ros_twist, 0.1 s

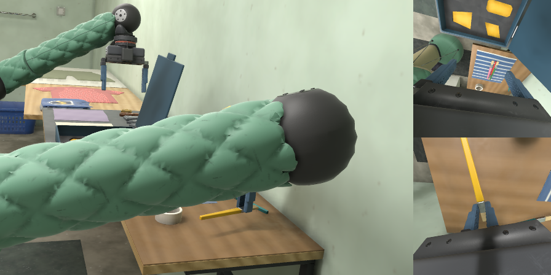R 771 44 61, 0 0 -100, -20 98 0, 16. L 597 537 252, -2 -21 -98, 100 -9 0, 110. Camera 216 -846 476, 43 87 -24, 90 -41 11

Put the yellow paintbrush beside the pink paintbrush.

right_twist: {linear: {x: -0.054, y: 0.169, z: -0.005}, angular: {x: -0.05, y: -0.02, z: 0.67}}
right_gripper: {position: 0.014}
left_twist: {linear: {x: 0.000, y: -0.002, z: 0.001}, angular: {x: 0.00, y: 0.00, z: 0.00}}
left_gripper: {position: 0.110}
